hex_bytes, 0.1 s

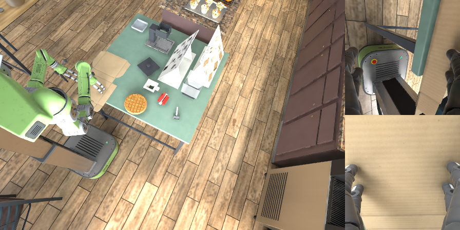R -486 1289 735, 0 100 1, -91 0 42, 126, tips 18 -75 146, 18 74 146, -18 74 147, -18 -75 147. L -662 1294 796, 50 85 -19, 79 -53 -29, 126, tips 18 74 146, 18 -74 147, -18 -74 147, -18 80 144. Base. Camera 2064, 10 92 37, 99 -11 0

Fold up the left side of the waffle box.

80080080080080080000080080080080080080080080080080080F7F97F6806800800800800000800800800800800800800800800800800800800800800
